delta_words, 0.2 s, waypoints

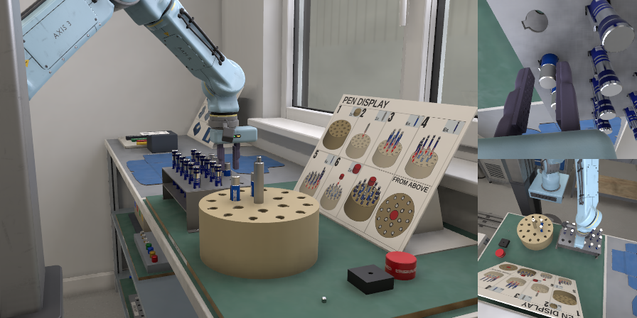R -36 226 1038, 0 100 0, -94 0 -35, 24. Camera 350, 0 20 98, 100 0 0

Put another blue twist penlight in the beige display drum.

R right 0 close 13
